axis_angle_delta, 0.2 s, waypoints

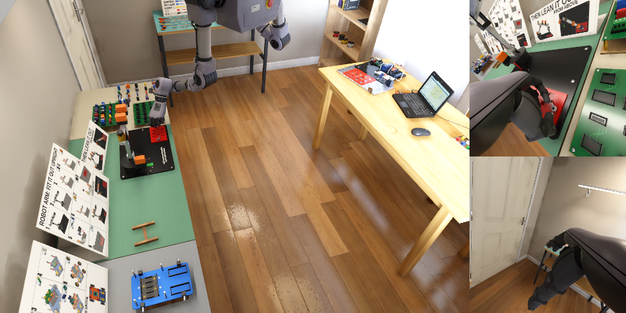R 473 -277 1247, 43 27 -86, 90 -22 38, 96, tips 15 -12 123, 26 105 124, 5 106 125, -16 106 122, -40 102 103. L 291 378 855, 4 -6 -100, 40 -92 7, 8, tips 15 -30 109, 22 -62 109, 5 -43 74, -11 -40 66, -27 -38 59. Base. Camera -991 1092 1947, 51 -52 -69, -72 -70 0

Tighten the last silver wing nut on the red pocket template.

right position: 0.0 0.0 0.0; rotation: 0.65 0.53 0.55 0.1
left position: 0.1 0.0 0.0; rotation: 0.01 0.03 1.00 28.6; gripper: 0.8; thumb: 0.1 -0.1 -0.1; index: 0.0 0.0 0.0; middle: 0.0 0.0 -0.1; ring: 0.0 0.0 0.0; little: 0.0 0.0 0.0
base: 0.0 0.0 0.0
